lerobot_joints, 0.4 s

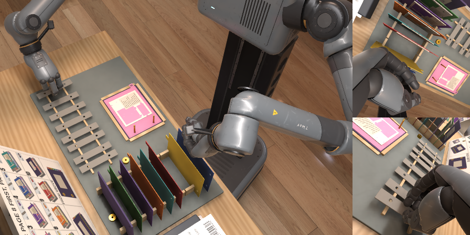R joints 12 69 -21 88 106 -68 -77, 487 -406 50, 0 0 -100, 26 97 0, 6, tips 17 37 122, 25 58 123, 6 61 124, -14 43 58. L joints 30 57 -23 125 99 -91 111, 432 85 257, -50 -79 -36, -34 -20 92, 5, tips 17 -36 124, 24 -58 124, 6 -58 124, -14 -58 121. Torso joints 729. Camera 903 357 1091, -47 -31 -83, -63 77 6
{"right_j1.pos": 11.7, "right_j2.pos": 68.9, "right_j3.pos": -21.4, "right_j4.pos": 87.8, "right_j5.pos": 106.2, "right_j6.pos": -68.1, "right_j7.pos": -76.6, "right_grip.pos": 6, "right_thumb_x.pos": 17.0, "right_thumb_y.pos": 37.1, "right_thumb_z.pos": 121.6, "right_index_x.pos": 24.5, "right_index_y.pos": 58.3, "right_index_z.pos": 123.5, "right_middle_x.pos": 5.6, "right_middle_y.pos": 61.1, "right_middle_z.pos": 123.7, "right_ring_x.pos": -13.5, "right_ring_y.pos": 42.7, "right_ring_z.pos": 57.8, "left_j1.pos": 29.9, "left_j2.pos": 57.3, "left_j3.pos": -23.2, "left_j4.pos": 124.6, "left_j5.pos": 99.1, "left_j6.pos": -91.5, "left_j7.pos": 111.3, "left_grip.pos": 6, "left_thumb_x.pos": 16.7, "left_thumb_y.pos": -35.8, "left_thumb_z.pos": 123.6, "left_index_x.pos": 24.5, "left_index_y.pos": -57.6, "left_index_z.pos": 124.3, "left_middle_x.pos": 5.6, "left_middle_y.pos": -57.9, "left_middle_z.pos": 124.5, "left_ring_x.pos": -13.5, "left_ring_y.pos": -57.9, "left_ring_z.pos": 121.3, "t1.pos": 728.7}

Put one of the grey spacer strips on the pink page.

{"right_j1.pos": 11.4, "right_j2.pos": 69.8, "right_j3.pos": -20.6, "right_j4.pos": 88.9, "right_j5.pos": 106.8, "right_j6.pos": -68.5, "right_j7.pos": -75.8, "right_grip.pos": 0, "right_thumb_x.pos": 18.1, "right_thumb_y.pos": 46.5, "right_thumb_z.pos": 118.7, "right_index_x.pos": 24.5, "right_index_y.pos": 54.2, "right_index_z.pos": 121.5, "right_middle_x.pos": 5.6, "right_middle_y.pos": 55.5, "right_middle_z.pos": 121.1, "right_ring_x.pos": -13.4, "right_ring_y.pos": 42.8, "right_ring_z.pos": 57.1, "left_j1.pos": 29.9, "left_j2.pos": 57.3, "left_j3.pos": -23.2, "left_j4.pos": 124.6, "left_j5.pos": 99.1, "left_j6.pos": -91.5, "left_j7.pos": 111.3, "left_grip.pos": 6, "left_thumb_x.pos": 17.3, "left_thumb_y.pos": -36.4, "left_thumb_z.pos": 123.2, "left_index_x.pos": 24.3, "left_index_y.pos": -57.0, "left_index_z.pos": 124.5, "left_middle_x.pos": 5.6, "left_middle_y.pos": -58.0, "left_middle_z.pos": 124.5, "left_ring_x.pos": -13.9, "left_ring_y.pos": -57.8, "left_ring_z.pos": 121.3, "t1.pos": 728.7}
